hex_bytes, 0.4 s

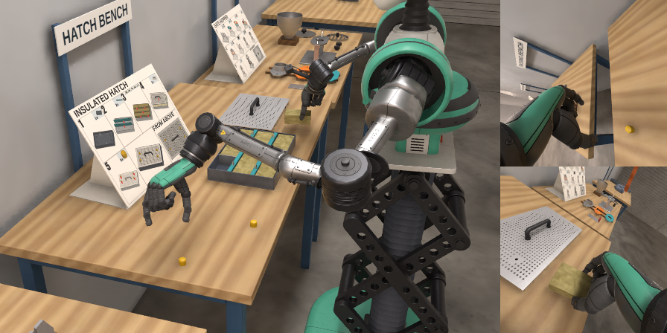R 194 763 1790, -20 98 3, 15 0 99, 32, tips 15 13 124, 15 77 125, 6 44 68, -10 40 61, -21 40 55. L -174 692 1021, 4 93 -37, 96 7 28, 44, tips 15 -6 124, 15 -87 126, 6 -44 74, -10 -40 66, -21 -39 59. Base. Camera 831, 1 48 88, 100 -1 0

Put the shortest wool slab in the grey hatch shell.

8447FD659800800800D138008008008008008008008017CE80180B7DD7FB80D7E68008008008008008008A9800800800800800800800800800800800800800800800800800800
